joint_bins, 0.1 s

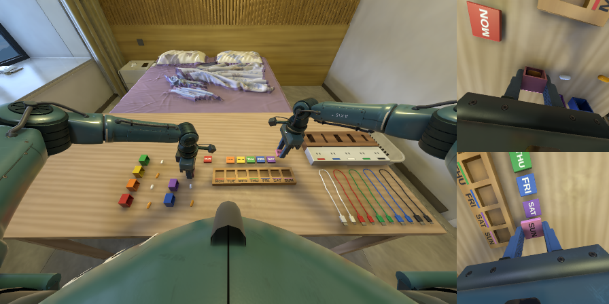R joints 87 38 -108 74 -80 66 -56, 543 -226 67, -1 13 -99, 100 0 -1, 35. L joints 85 28 -115 88 82 -70 154, 472 159 19, 0 13 -99, -100 -1 0, 35. Torso joints 382. Base. Head 0 48. Camera 108 -1 548, 67 0 -74, 0 -100 0

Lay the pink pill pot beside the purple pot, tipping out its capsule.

124 123 124 123 121 125 131 0 129 133 124 130 125 128 126 1 130 128 128 128 128 128
